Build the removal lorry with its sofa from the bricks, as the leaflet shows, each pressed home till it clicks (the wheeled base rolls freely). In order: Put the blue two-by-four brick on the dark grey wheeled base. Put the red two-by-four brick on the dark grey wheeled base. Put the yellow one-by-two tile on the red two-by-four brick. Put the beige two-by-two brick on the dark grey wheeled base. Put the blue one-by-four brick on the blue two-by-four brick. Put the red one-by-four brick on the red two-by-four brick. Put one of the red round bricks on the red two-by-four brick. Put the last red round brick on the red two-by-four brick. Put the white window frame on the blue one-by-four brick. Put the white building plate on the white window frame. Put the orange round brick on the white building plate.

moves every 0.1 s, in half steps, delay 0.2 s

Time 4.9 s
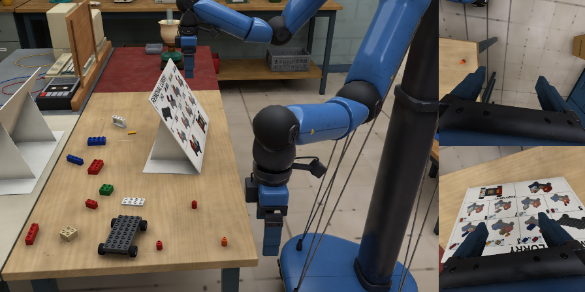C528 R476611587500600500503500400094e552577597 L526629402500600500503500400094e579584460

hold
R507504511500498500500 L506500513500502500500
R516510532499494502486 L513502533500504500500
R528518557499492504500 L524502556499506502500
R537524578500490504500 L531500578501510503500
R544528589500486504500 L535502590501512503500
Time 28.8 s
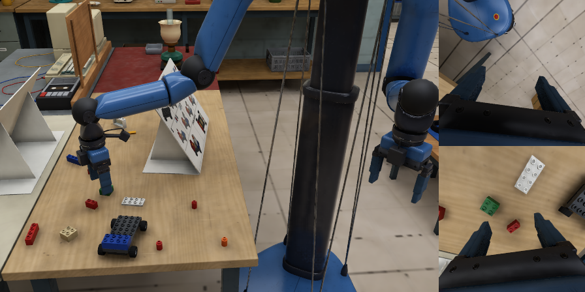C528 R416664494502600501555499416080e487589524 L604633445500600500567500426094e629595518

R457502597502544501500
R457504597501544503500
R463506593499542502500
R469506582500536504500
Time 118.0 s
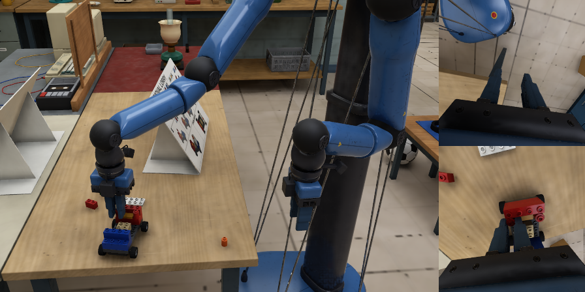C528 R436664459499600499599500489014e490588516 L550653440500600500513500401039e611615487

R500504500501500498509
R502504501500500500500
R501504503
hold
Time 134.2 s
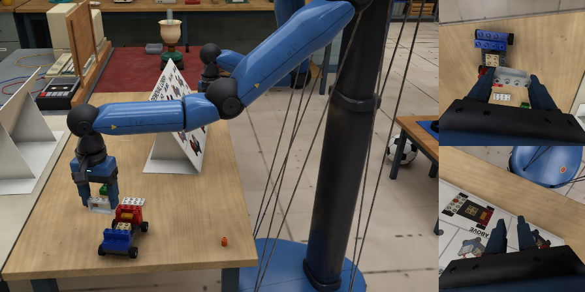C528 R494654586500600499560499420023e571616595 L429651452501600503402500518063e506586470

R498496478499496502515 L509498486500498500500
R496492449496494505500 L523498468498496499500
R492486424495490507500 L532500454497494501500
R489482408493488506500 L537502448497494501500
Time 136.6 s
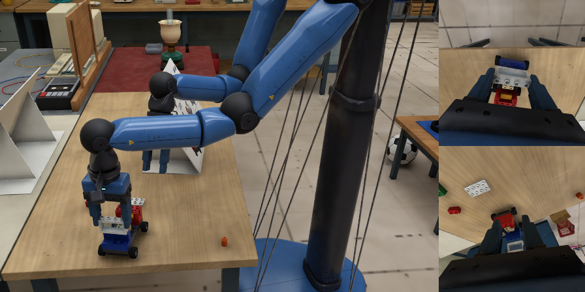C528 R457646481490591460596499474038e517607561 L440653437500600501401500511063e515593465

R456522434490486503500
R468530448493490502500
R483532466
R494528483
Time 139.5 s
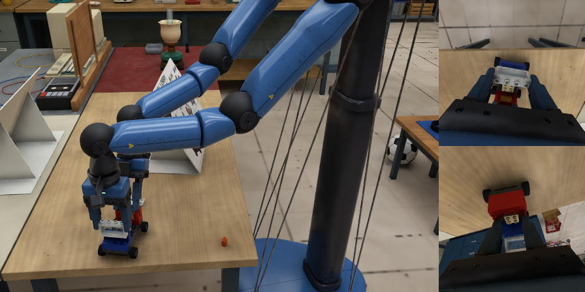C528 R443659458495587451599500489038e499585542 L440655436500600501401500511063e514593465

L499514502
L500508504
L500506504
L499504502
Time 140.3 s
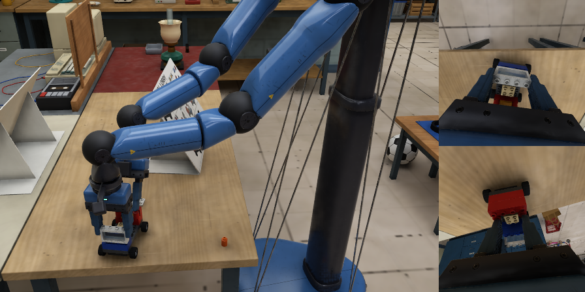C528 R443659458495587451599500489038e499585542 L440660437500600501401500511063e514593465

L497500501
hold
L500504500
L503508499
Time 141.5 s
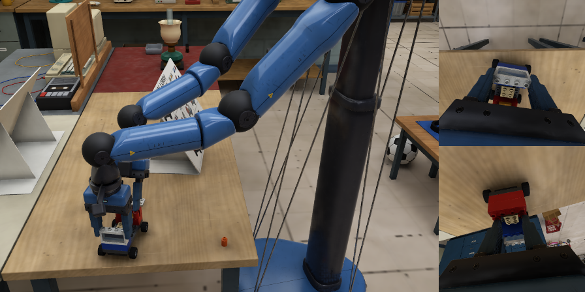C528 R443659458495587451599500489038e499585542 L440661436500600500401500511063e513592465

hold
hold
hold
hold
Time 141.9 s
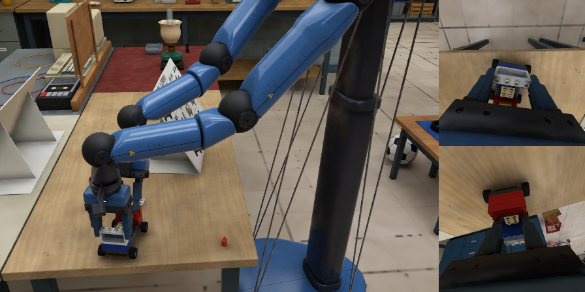C528 R443659458495587451599500489038e499586542 L440661436500600500401500511067e514592465

R500500500
R500494500
R501486503
R503472514500502500500
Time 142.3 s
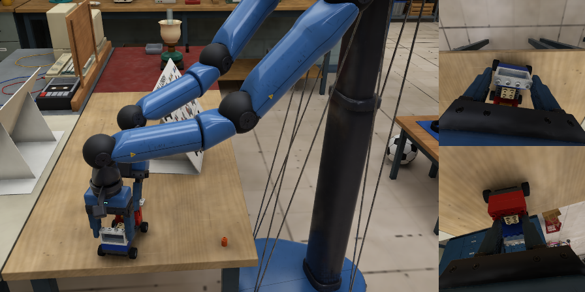C528 R443659458495587451599500489038e499586542 L440662436500600500401500511071e514592465

R510464529502504501500 L502494501
R525468548504510500500 L501476503
R538476563507518498500 L502456505
R549480574510524497500 L504456536503502499500
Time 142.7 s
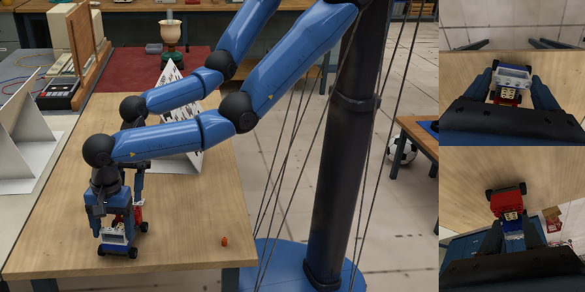C528 R444654461494587452599500488038e503592546 L440661436500600500401500511071e514593465

R555482580512526496500 L507468573504504500500
R558484584513528494500 L505484596503506499500
R558488584513528494500 L502496608503506499500
R560490586513524494500 L502504610503506499500
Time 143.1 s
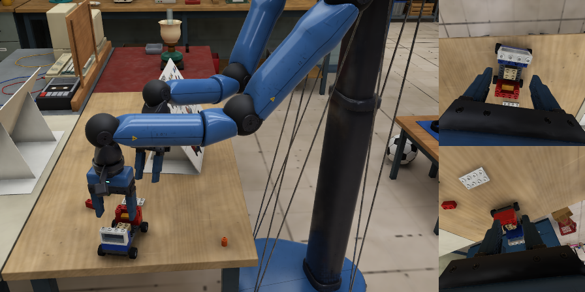C528 R455649479487591461595500469038e515606558 L441652447500600502401500513071e516596469

R561492587511520493500 L501512605500504500509
R561492587511518493500 L501524601
R561492589511516493500 L498536596500498500500
R559490588509514493500 L496546580498494499500
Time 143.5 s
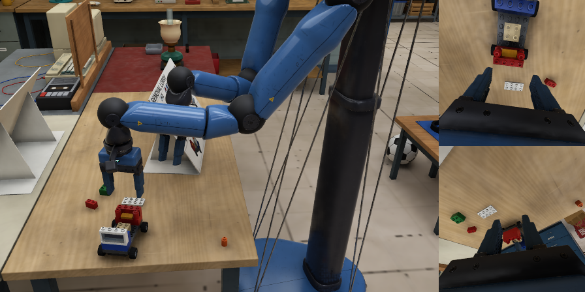C528 R469646498485594471588499453038e528614570 L441654471500600502401500517071e519600479

R556490589509514493500 L494548562497492501500
R549498593509512493500 L495540543499492502500
R540506598509510493500 L496530528500492500500
R534510598508510495500 L497516514
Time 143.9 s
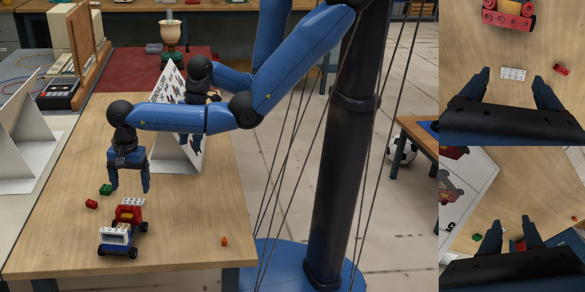C528 R480644516486597478583499444038e539618583 L440663486501600501401500513080e520601487

R529510599508510495500
R526512602509512493500
R522514602509514493500
R516514604509514493500 L500500500
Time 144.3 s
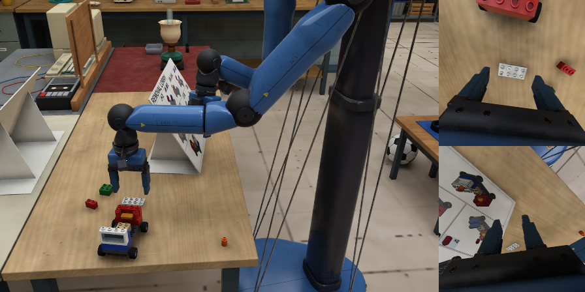C528 R488646540490598485577499437038e550619595 L439667490501600501400501510080e519600488

R512514605509516493500
R511516602509516493500
R512516600509516493500
R509514589509514493500
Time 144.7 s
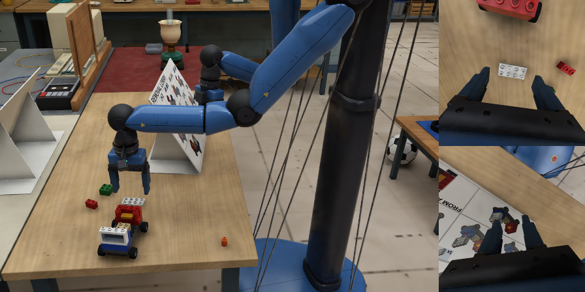C528 R492649563494599492569498428038e562617600 L439667490501600501400500510080e519600488

R509512574507512494500
R506510558504510495500
R504506542504506495500
R500504523503504497500
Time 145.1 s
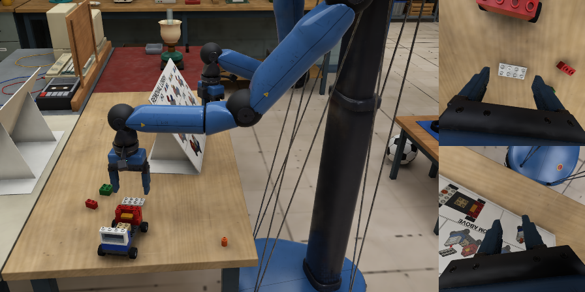C528 R494652581499600497562498421038e570616597 L439667490500600501400500510080e519600488

R499502508
R499500502502500501500
hold
hold
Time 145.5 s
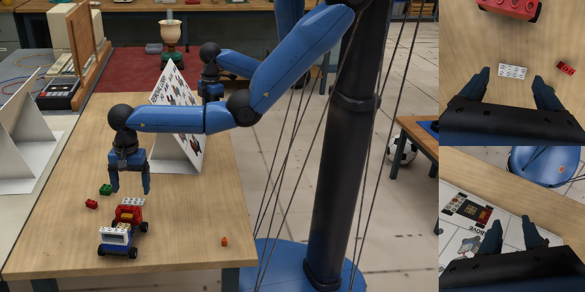C528 R494653586500600498560498420038e571616595 L439667490501600501400500510080e519600488

L498512499
L496530499
L496540499
L496540499
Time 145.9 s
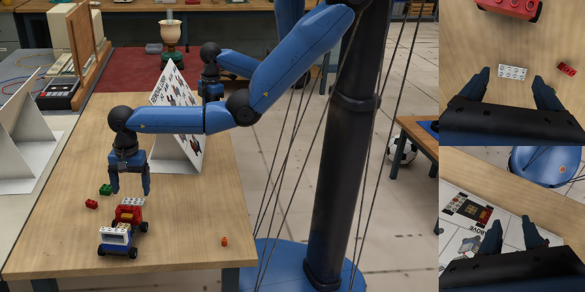C528 R494653586500600498560499420038e571616595 L439669490501600501400501510080e518600488

L498534499
L498524499
L498512499
hold
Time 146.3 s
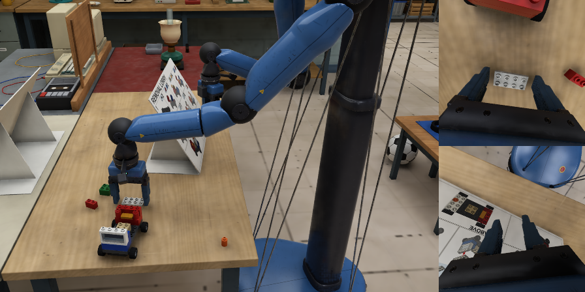C528 R494653586500600499560499420038e571616595 L438678489501600501400501510080e515598488

hold
L502498501500502500460
L502500501500502500460
L500500500500500500460
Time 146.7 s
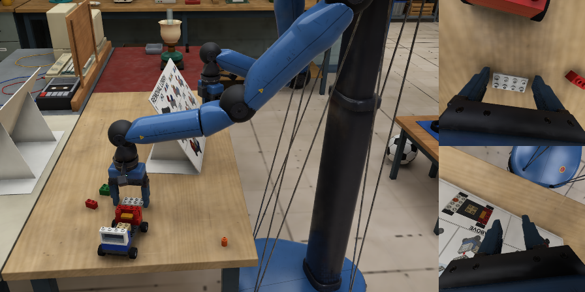C528 R494653586500600498560499420038e571616595 L438679489501600501400500510080e515597488

hold
L500498500500500500460
L502500501500500500490
L502500501500500500490
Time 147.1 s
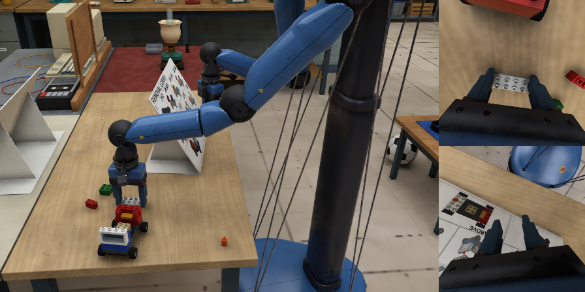C528 R494653586500600498560499420038e571616595 L438679489501600501401500510063e515597488

L500500500500500500490
hold
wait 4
R498496476499498502500 L501478498
R496494449497496503500 L501454496
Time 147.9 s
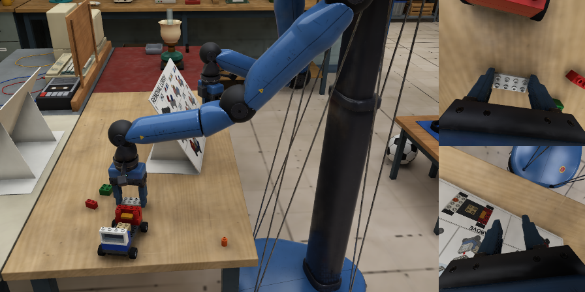C528 R494653586500600498560499420038e571616595 L438679489501600501401500510063e515597488

R494494425496496505500 L501434485502502501500
R492494407495494507500 L500422470502506501500
R488492400493492506500 L502424449503508499500
R487488399493492506500 L501434430503508499500
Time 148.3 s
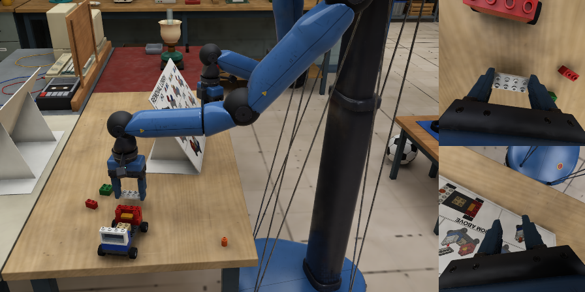C528 R493652576498600497562499421038e568616598 L438670488500600501401500511063e518600488

R485486396493492506500 L502450415501506498500
R484488394492492505500 L503466407
R480486394491490507500 L500480404
R477484395491488507500 L499488401498498499500
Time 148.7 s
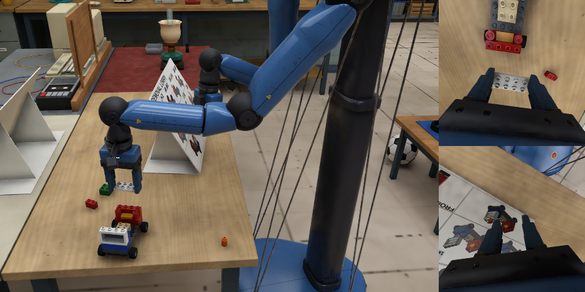C528 R491650553493600493566500425038e557618599 L439655474500600503401500516063e518600481

R475484395491486507500 L498492403497496501500
R471482395491484507500 L498494408497494501500
R462486402491480507500 L499496418
R453492408491478507500 L502500432498496499500
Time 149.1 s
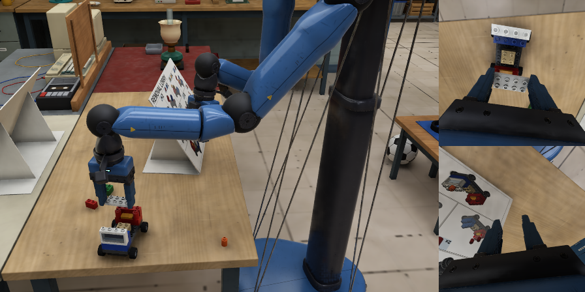C528 R486647530489598487573499431038e545619590 L439652452500600502401500515063e516596472

R446498411489476507500 L502506454
R440500414488476508500 L501510475
R437500417488476508500 L502506488
R439500417487474506500 L501502496
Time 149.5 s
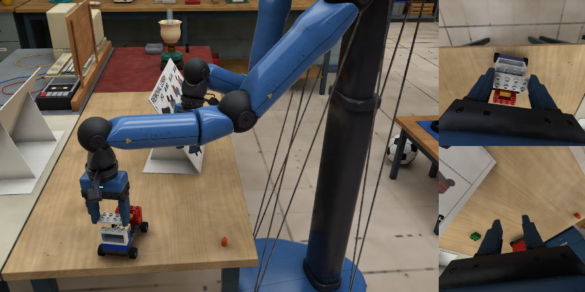C528 R476645509487597478583499444038e534616577 L439652437501600501401501512063e513592465

R436504419487474506500
R435508416486474508500
R438508415485476505500
R439508417485476505500 L501502503
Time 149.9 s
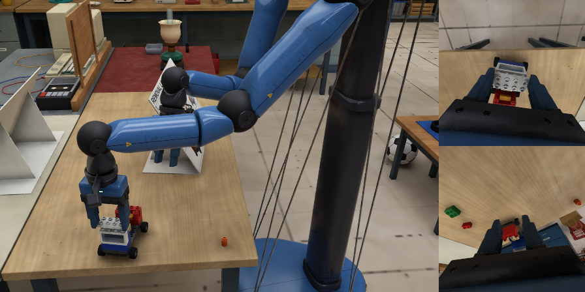C528 R463646490487594468592499461038e523611566 L439653435501600501401500512063e513591464

R439510417485476505500
R444512421488478504500
R454518434490484503500 L500498500
R468528448493490502500
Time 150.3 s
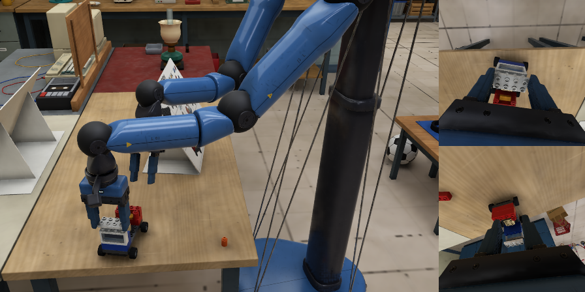C528 R450649471491590456598499479038e510601554 L439654436501600501401500512063e513592464

R482532468
R492528482497498501500
R496522492
R498516499
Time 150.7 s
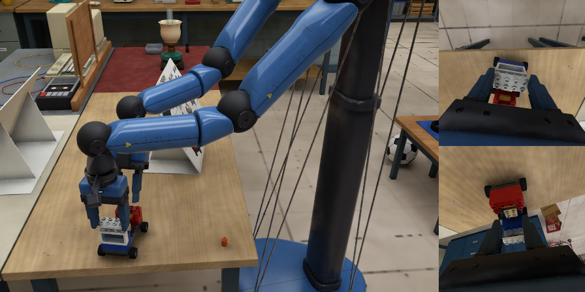C528 R443654459495587452599499488038e501588544 L439654435501600501401501512063e513592464

R499508502
hold
hold
R500508500
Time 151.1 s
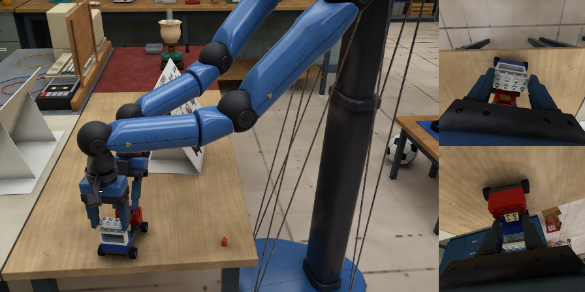C528 R442658457495587451599499489038e499585542 L439654436501600501401500512063e513592464

R500514500
hold
R501506503
hold
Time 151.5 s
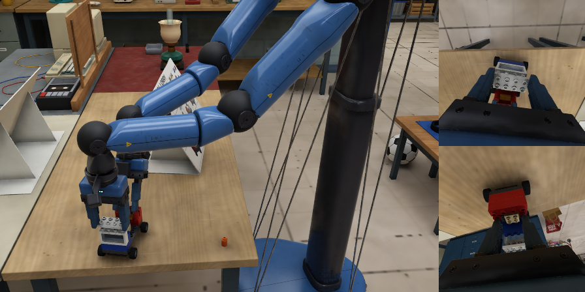C528 R442659457495587451599500489038e498584541 L439653436501600501401500512063e513592464

hold
L501504498500498500500
L501506496
L499508497500498500500
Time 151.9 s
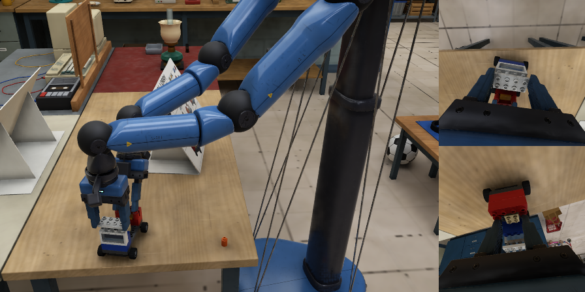C528 R442659457494587451599500489038e498584541 L439653436501600501401500512063e513592464

L498506499
L498506499
hold
L501502498
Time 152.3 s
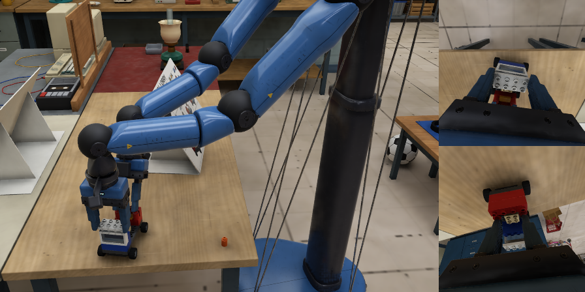C528 R442659457494587451599500489038e498584541 L439655435500600501401500511063e513591464

L503504499
hold
L503504499
hold
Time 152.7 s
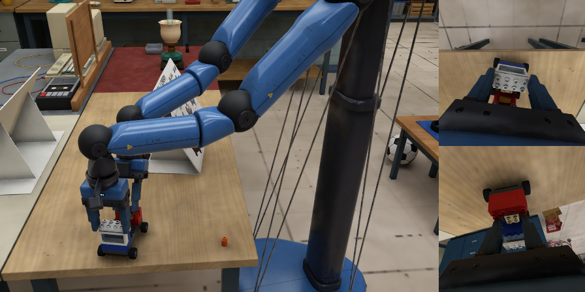C528 R442659457494587451599500489038e498584541 L439655435500600501401500511063e513592464

L503504499
L503508499
L500512500
L500516500
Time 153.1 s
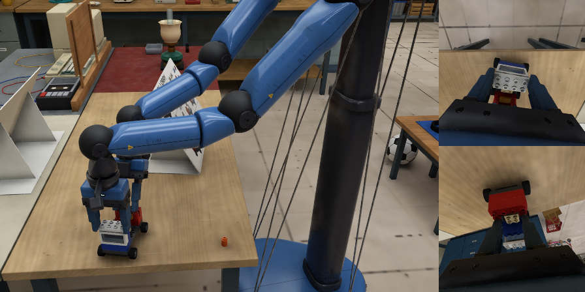C528 R442659457494587450599500489038e498584541 L439656435500600501401500511063e514592464

L501518498
L501516498
hold
hold
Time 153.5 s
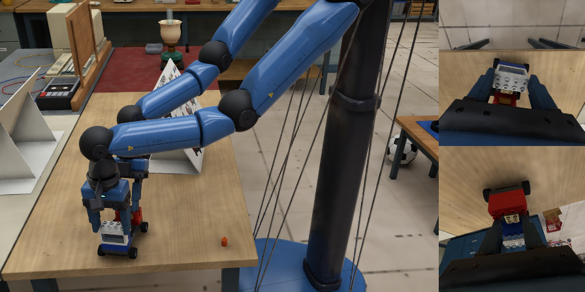C528 R442659458494587450599500489038e498584541 L439656435500600501401500511063e513591464

L501510498
L501506498500500500514
L501506498500500500508
hold
L500506500
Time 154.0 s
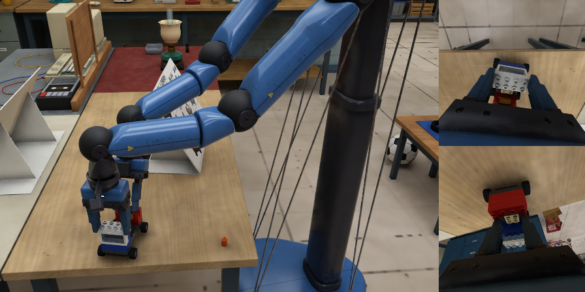C528 R442659457494587450599500489038e498584541 L439656435500600501401500511063e513591464

hold
hold
L500496500
L504478501
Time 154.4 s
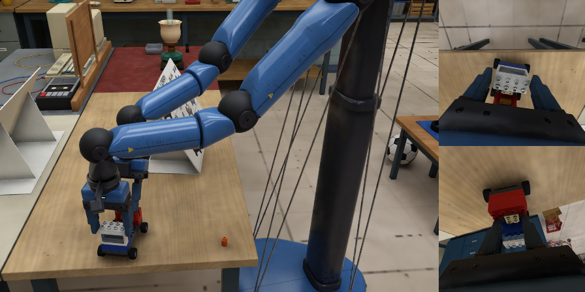C528 R442659457494587451599500489038e498584541 L440657435500600501401500511071e513592464

L516462502
L550472508500498500500
L585490517
L601502521
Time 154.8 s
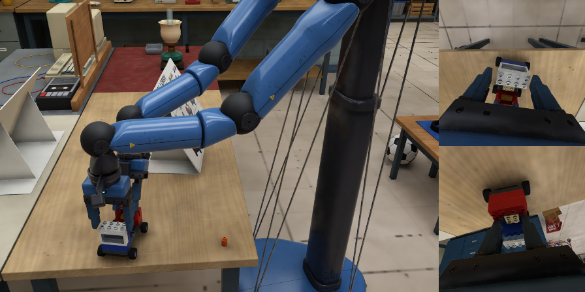C528 R442659457495587451599500489038e498584541 L441652435500600501401500511071e515594464

L603510521
L602520525
L599526526501500498467
L597532526501502498500
